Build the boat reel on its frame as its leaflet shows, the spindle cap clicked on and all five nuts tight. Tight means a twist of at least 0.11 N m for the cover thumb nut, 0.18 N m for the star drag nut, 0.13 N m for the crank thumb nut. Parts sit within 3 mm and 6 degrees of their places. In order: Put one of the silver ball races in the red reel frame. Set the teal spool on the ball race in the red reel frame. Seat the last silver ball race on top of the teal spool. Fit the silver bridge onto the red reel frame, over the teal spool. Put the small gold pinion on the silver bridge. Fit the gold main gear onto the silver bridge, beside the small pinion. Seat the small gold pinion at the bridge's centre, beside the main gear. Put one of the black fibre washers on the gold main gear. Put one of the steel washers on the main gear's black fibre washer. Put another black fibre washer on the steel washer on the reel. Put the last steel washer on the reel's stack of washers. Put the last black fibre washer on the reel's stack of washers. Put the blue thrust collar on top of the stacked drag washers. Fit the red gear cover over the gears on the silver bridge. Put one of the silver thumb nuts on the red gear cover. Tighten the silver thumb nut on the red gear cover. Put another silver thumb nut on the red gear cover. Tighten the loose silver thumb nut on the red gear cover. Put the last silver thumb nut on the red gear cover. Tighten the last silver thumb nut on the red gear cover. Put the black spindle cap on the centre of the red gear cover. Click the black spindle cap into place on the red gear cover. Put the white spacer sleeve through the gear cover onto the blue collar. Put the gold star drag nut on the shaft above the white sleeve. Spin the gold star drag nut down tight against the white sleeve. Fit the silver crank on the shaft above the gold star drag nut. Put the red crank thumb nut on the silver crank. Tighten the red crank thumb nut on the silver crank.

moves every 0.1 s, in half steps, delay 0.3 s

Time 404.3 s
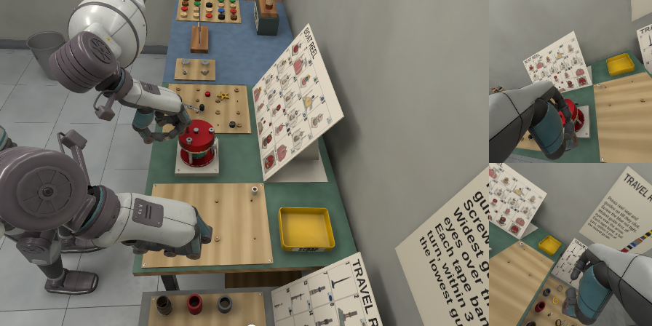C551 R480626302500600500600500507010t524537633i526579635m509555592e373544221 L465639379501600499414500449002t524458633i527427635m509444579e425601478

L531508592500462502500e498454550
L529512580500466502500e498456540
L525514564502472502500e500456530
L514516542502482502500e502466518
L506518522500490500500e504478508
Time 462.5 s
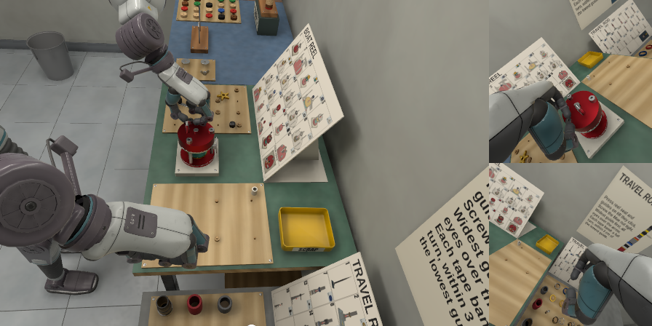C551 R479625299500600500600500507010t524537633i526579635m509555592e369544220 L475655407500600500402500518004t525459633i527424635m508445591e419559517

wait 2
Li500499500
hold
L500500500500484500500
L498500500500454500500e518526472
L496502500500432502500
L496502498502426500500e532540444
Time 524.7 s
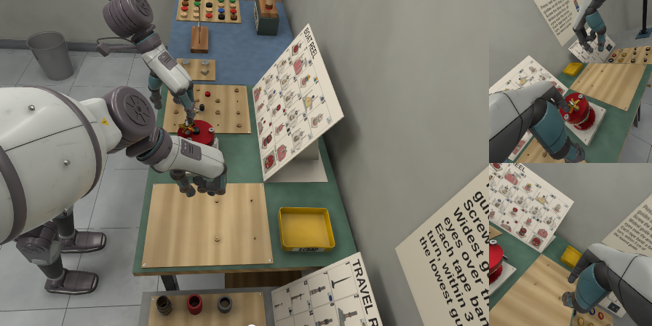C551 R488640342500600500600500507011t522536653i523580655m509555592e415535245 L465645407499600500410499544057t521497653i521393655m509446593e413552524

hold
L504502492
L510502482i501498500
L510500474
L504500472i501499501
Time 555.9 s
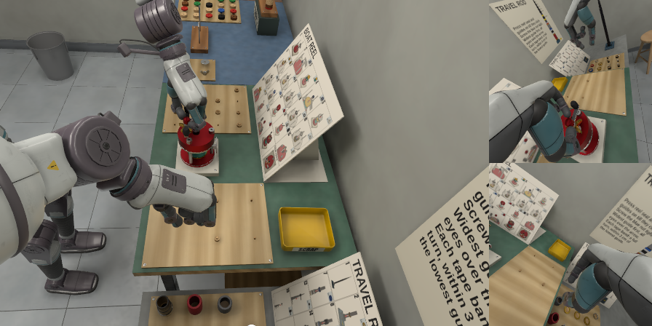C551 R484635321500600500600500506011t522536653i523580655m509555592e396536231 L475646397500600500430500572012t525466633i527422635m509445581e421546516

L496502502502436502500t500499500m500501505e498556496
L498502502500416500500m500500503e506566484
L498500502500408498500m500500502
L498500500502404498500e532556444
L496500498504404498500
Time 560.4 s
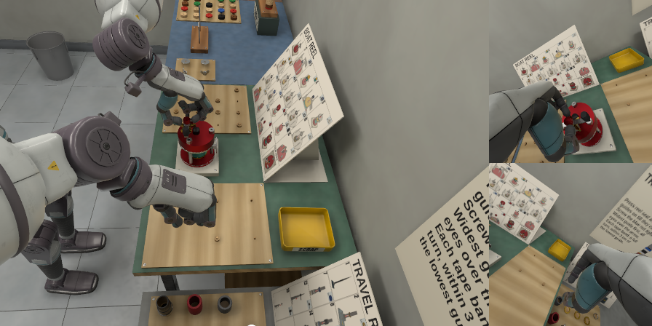C551 R484635321500600500600500506011t522536653i523580655m509555592e396536231 L474646397500600498409499458010t524464633i526420635m509446592e428568501

Lt500499499i500503499
L500500500t501491496i502510495m500500497
Lt502484492i503516491m500501496
Lt502483492i503516491
L500498500500508500500t502483493i502516492m500500496
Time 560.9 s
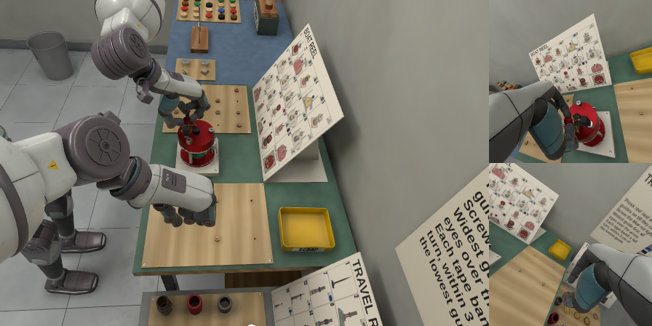C551 R484635321500600500600500506011t522536653i523580655m509555592e396536231 L474646397500600500417500444004t524460633i527425635m509446592e430572494

L502498500500542500500t502485494i502514493m500500496e490468536
L502498500500576500500t502487494i502513494m500500496
L504498500498592500500t502488495i502511495m500500496e465446578
L504498500496596500500t502490496i502510496m500500496
L504498500496596500500t502491497i502508497m500500496e461448572
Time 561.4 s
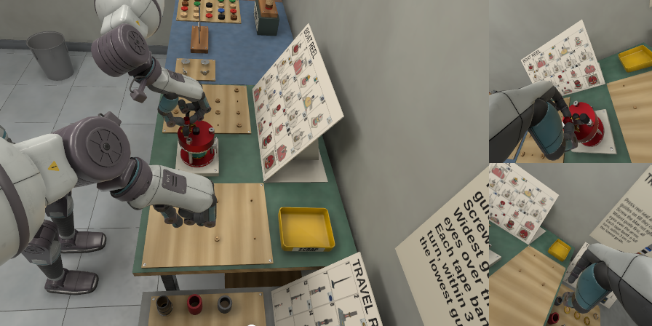C551 R484635321500600500600500506011t522536653i523580655m509555592e396536231 L474646397500600501408500462001t524458632i527427634m509447586e430570497

L504500498496594500500t501492497m500499497
L504500498496590502500t501494497i501506497e482438538
L504498496496584502500t501495498i500505498m500499499
L504498496496556502500t501498499i500502499
L504498498t500499500i501500500m500501501
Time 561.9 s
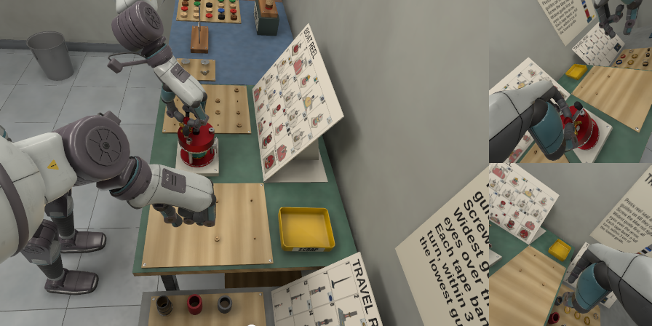C551 R484635321500600500600500506011t522536653i523580655m509555592e396536231 L474646397501600501411500545002t524459633i528427635m509446580e422556514

L504498498498504502500t500499500i501499500
Lt499499500i500498500
Lt500500499
L502500500500500500500t499501499i499497500
Lt500503499i500496500
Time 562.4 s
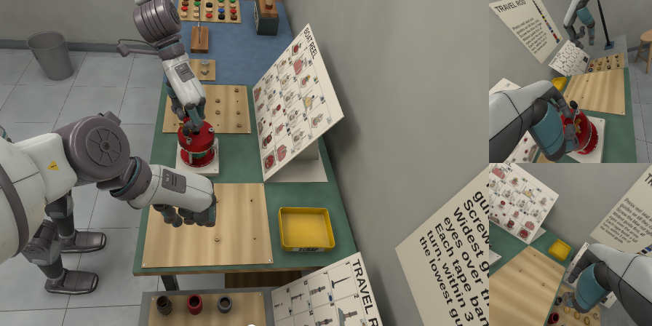C551 R484635321500600500600500506011t522536653i523580655m509555592e396537231 L475646397500600500430500572005t525462634i528426635m509446581e421546516

Li500497500
Lt500502499
Lt499500500i500499500m500500501
Lt500499500i499499500m500500506
Lt500498501m500500508
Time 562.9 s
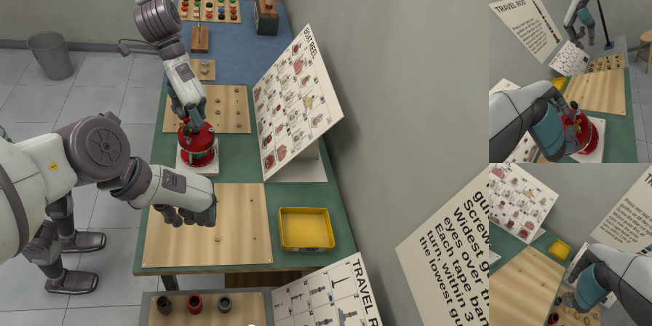C551 R484635321500600500600500506011t522536653i523580655m509555592e396537231 L475646397500600500430500572010t524465632i527422635m509447581e421546516

Lt500499501i499499500m500500508
Lm500499506
L500502500500498500500
L498502500500474500500
L496502502500442502500e494554498
L496502502500418500500
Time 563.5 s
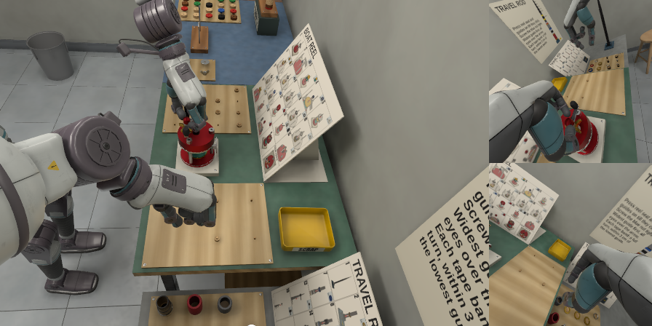C551 R484635321500600500600500506011t522536653i523580655m509555592e396537231 L475646397500600500430500572010t524464633i526420635m509446591e421546516

L498498502500408498500m500500501e516560466
L496502502502406498500
L498500498504406498500e539550432
L498500498504404500500
L496500498504404500500e541550414
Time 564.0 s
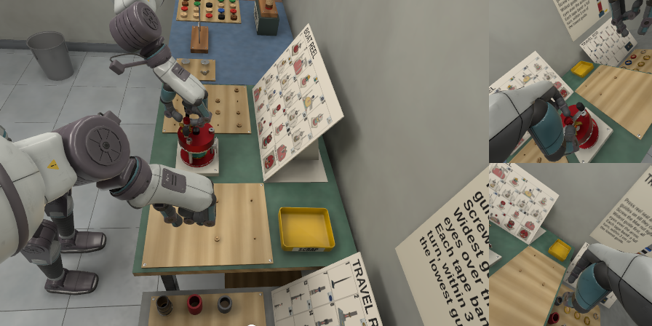C551 R484635321500600500600500506011t522536653i523580655m509555592e396536231 L474646398499600498402499518010t524464633i526420635m509446592e421558514

L496500498504426498500t500497500i500503500
L498500498504462498500t500495500i500505500
hold
Lt500497500i500504500
Lt501499498i501503498
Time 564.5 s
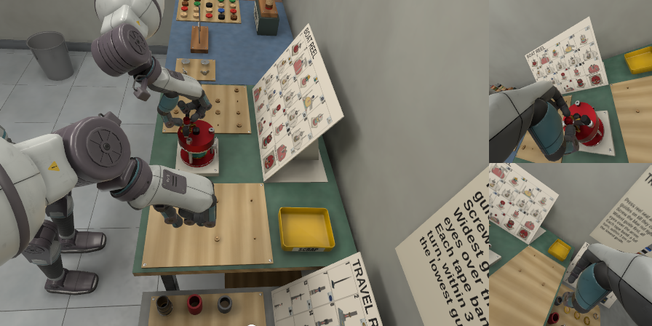C551 R484635321500600500600500506011t522536653i523580655m509555592e396537231 L474646397500600498416499446008t524462633i526422635m509446592e430571497

Lt501491495i502510495m500500497
Lt502484491i503516491m500501496
hold
L500498500500520500500t502484493i503516492m500500496
L502498500500558500500t502486494i503514493m500500496e482462548
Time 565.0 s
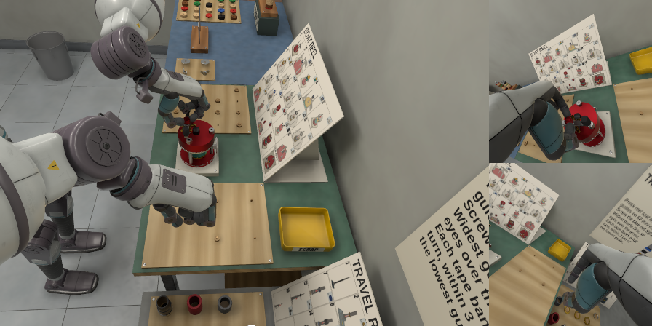C551 R484635321500600500600500506011t522536653i523580655m509555592e396537231 L474646398500600499417500444003t525459632i527426634m509446591e430572495

L502498500500586500500t502487495i502513494m500500496
L502498500498594500500t502489495i502511495m500500496e463446578
L504498500498596500500t503490496i502510496m500500496
L504498498498596502500t503491496i502509496m500500496e463448564
L504498498496592502500t502492497i501508497m500499497e472444550
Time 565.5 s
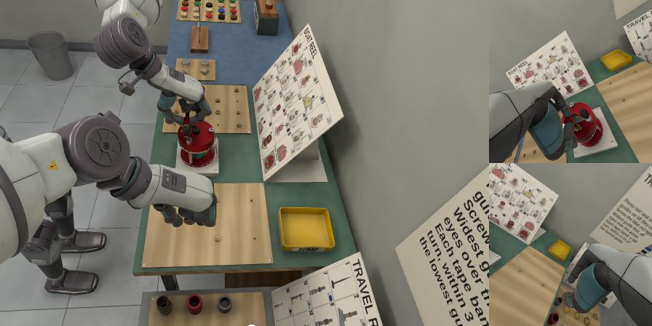C551 R484635321500600500600500506011t522536653i523580655m509555592e396536231 L474646398500600501401500485001t523458632i527426634m509446585e427566503

L502498496496588502500t502493497m500499498
L502498496496574502500t501495498i501505498e500436512
L504498498496542500500t501499500i501501500m500501501
Lt501500500i501500500
Lt500500499i500499500
